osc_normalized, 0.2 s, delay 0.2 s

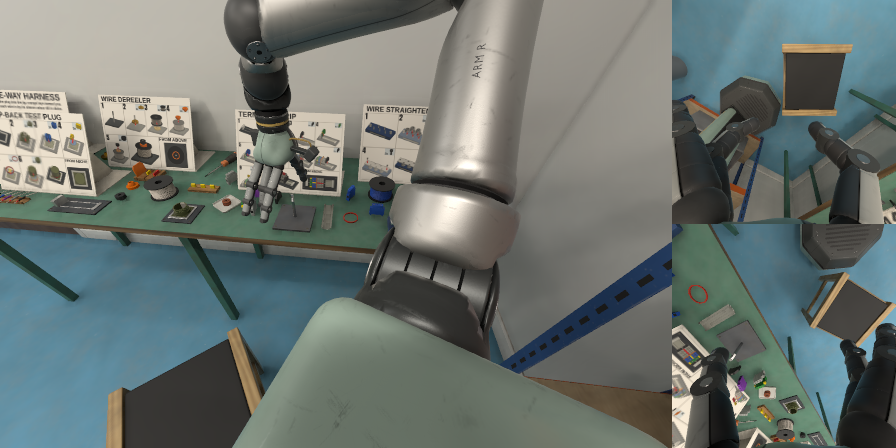R 400 -422 260, 0 0 -100, 0 100 0, 126, tips 0 -76 145, 23 99 132, 0 74 147, -23 99 132. L 454 149 214, 0 0 -100, 82 -57 0, 57, tips 0 38 145, 23 -102 130, 0 -36 146, -23 -99 133. Base. Head -63 43. Camera 92 -75 587, 33 -65 -69, -89 -46 0

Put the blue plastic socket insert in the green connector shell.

[-0.053, -0.069, -0.071, 0.002, 0.003, 0.049, -1.00, 0.000, 0.019, -0.001, 0.000, 0.000, 0.000, 0.000, -0.019, 0.000, 0.000, 0.000, 0.000, 0.000, 0.000, 0.000, 0.000, 0.000, 0.000, 0.09, 0.000, 0.000, 0.000, 0.000, 0.000, 0.000, 0.000, 0.000, 0.000, 0.000, 0.000, 0.000, 0.000, 0.000, 0.000, 0.000, 0.000]
